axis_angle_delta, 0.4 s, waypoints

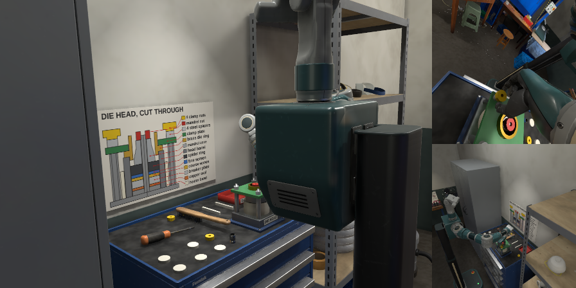R 412 -380 158, 0 1 -100, -99 11 0, 19, tips 16 23 124, 15 70 126, 6 44 74, -10 40 66, -21 40 59. Base. Camera -296 634 496, 69 -70 -16, -72 -70 -4

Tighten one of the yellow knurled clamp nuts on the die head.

position: 0.0 -0.2 -0.1; rotation: -0.24 -0.10 0.97 1.7; gripper: 0.0; thumb: 0.0 0.6 0.0; index: 0.0 -0.8 -0.1; middle: 0.0 0.0 0.0; ring: 0.0 0.1 0.0; little: 0.0 0.0 0.0
base: 0.0 0.0 0.0
